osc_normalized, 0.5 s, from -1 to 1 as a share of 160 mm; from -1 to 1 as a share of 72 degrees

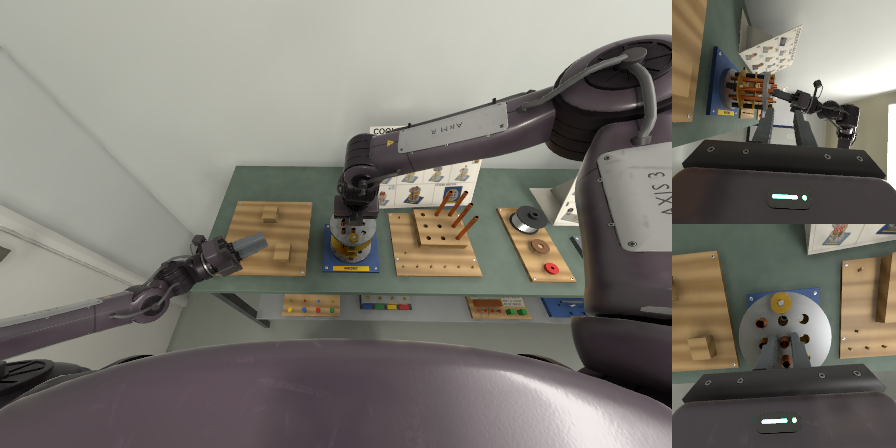R 502 -50 1018, 24 0 -97, -1 -100 0, 19. L 415 198 1051, 48 -88 0, 0 0 100, 28. Base. Head 0 56. Camera 127 2 1563, 56 0 -83, 0 -100 0

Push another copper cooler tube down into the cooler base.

[0.034, -0.098, 0.184, 0.000, 0.000, 0.000, 0.46, -0.001, 0.003, 0.000, 0.000, 0.000, 0.000, 0.49, 0.000, 0.000, 0.000, 0.000, 0.000]
